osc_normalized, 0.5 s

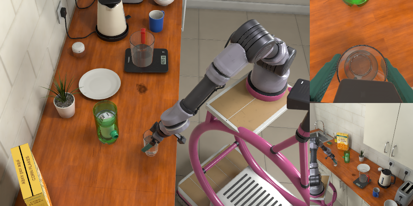R 345 495 73, 40 15 -91, 35 -94 0, 80. Camera -321 1084 1440, 46 -42 -78, -66 -75 2

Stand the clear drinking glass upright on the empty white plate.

[0.003, -0.002, 0.012, -0.003, 0.003, 0.000, -0.39]
